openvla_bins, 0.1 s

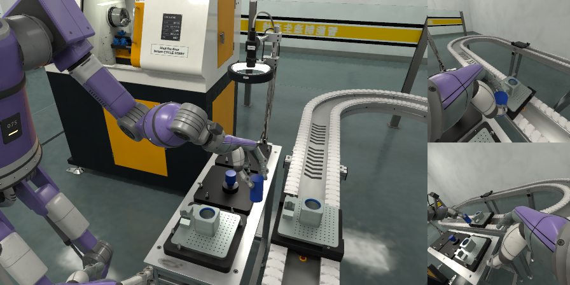R -149 213 488, 15 7 99, 98 10 -16, 70, tips 15 4 124, 24 89 126, 6 89 125, -10 40 66. L 106 91 745, 41 91 7, -72 37 -59, 27, tips 15 -24 124, 23 -66 125, 6 -66 125, -10 -43 56. Camera 1396, 0 -85 -52

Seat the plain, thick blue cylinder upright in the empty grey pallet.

128 128 128 128 128 128 187 128 128 128 128 128 128 128 128 128 128 128 128 109 128 127 128 115 120 32 128 128 128 128 128 128 128 128 128 128 128 128
